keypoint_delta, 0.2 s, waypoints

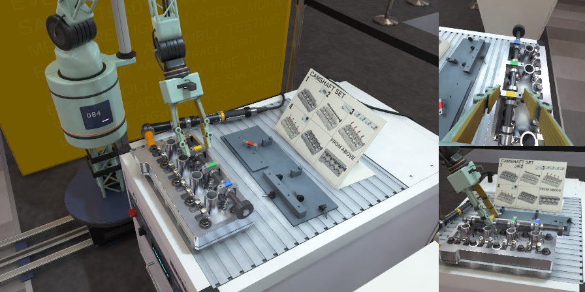R -79 821 1020, 24 87 -43, -87 0 -49, 69. Camera 995, 0 63 78, 100 0 0

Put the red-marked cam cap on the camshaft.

R500479506500500499500500501
